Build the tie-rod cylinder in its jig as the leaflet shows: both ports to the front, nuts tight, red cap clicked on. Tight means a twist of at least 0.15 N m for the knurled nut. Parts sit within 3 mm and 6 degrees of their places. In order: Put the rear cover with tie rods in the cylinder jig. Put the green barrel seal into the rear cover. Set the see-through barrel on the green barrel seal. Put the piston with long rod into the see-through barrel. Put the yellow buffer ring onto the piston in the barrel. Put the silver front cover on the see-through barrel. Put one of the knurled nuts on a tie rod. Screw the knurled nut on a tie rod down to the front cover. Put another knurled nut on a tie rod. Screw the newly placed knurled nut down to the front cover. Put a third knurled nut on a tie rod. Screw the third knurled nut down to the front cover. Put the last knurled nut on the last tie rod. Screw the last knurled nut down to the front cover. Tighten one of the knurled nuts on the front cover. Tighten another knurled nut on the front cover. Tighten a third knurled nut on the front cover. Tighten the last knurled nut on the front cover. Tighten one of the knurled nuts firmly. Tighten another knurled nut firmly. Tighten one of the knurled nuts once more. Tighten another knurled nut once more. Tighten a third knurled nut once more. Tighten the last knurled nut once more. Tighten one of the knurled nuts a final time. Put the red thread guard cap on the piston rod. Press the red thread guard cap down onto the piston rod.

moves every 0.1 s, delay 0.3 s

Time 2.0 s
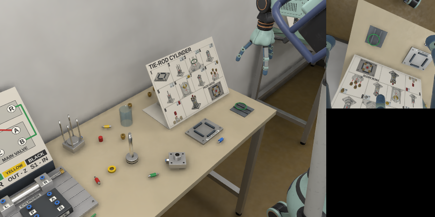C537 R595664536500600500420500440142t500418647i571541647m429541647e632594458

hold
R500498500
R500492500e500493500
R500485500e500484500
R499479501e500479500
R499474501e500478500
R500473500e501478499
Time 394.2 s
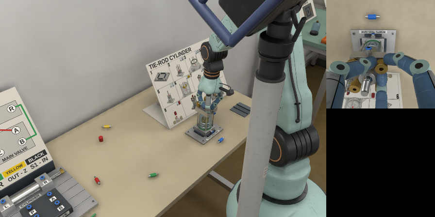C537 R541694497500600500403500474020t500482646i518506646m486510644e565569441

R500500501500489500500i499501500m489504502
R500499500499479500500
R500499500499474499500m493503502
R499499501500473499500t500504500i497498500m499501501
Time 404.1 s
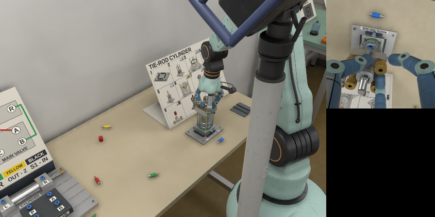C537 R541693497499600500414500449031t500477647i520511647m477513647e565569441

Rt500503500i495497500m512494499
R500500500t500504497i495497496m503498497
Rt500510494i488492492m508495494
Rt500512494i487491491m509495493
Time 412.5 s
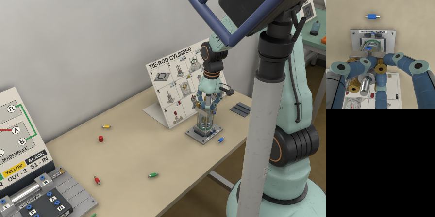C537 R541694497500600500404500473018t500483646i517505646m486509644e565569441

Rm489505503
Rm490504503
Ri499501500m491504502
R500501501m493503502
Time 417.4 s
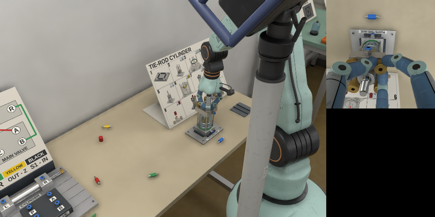C537 R541694497500600500403500475012t500486646i513503646m489511646e565569441

hold
Rt500511494i484494491m512486491
Rt500502499i497499499m503498499
R499501500500501499500t500498500i501501500m500503500
Rt500496500i502502500m498504500
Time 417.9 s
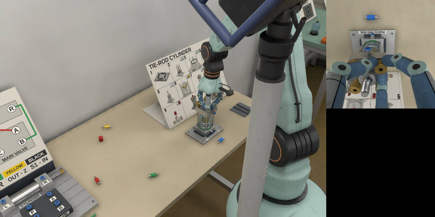C537 R541694497499600500403499477012t500486646i514503646m487509647e565569441

R500501500t500496500i503503500m497503500
R500501500500500500500m497503500
Rt500499500m497503500
Rm496504501
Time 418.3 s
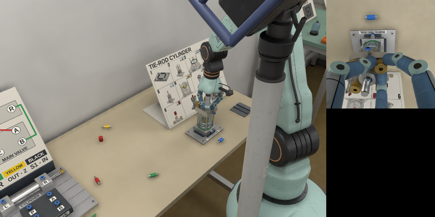C537 R541694497500600500403500477017t500483646i516504646m487510646e565569441

Rm496504501
Rm496504501
Rm496505501
Rm495505501
hold
R499498501
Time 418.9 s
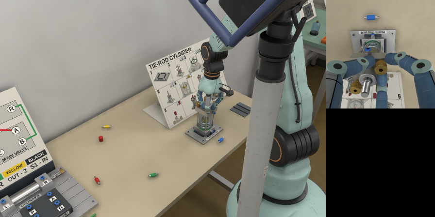C537 R541694497500600500403500478022t500481646i518506646m486512646e565569441

R499490501
R501483499t500498500i501502500m494503502
R506479496500501500500i500504500m498498500
R513479491500503500500m500496500
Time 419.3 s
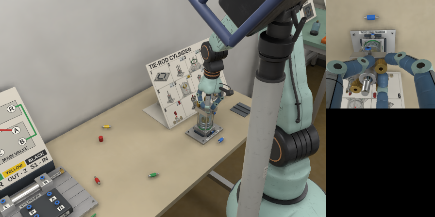C537 R541691497500600500403500477025t500481646i518506646m482516647e566568440

R523482483499505500500t500499500i500503500m502496499
R531486477499506500500
R535492474500505500500
R533496477500505499500m500499500
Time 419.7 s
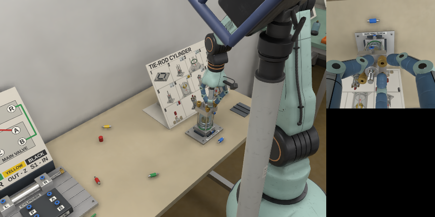C537 R547683493500600500402500482027t500479646i518510646m480513647e571564431

R526499485499504499500m500499500
R517501496499503499500
R505504509500503499500
R494505520500503499500
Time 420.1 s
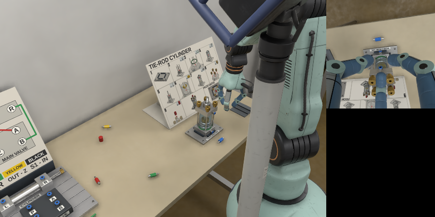C537 R561681484499600500401499489027t500479646i519510646m481511646e576562420

R484506529500504500500
R478508535500505500500
R476511535500505500500
R478513530500505500500
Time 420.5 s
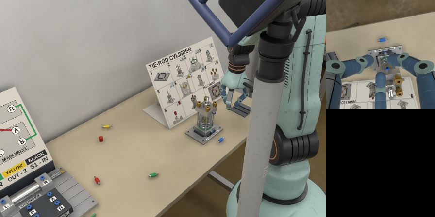C537 R559683491500600500400500494027t500479646i519510646m481511646e574563427

R486514520501504500500
R493514511
R497514504501501501500
R500513501500501503500
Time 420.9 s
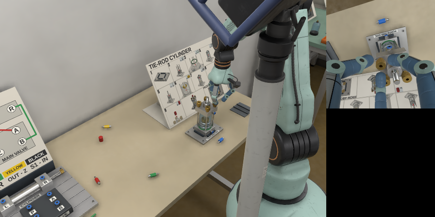C537 R550688504501600499400501501027t500479646i519510646m481511646e569568441

R502507499500500508500
R503501500501500513500
R503499500501500517500
R504499500500500518500
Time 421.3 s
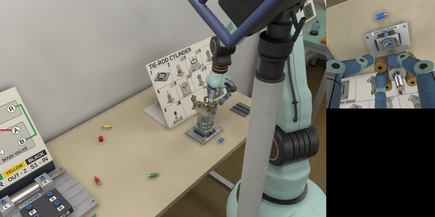C537 R550693505495600500400495502027t500479646i519510646m481511646e569570445

R504499500500500519500
R503500500500500518500
R503500500501500516500
R502501500501500513500t500504500i496498500m504498500
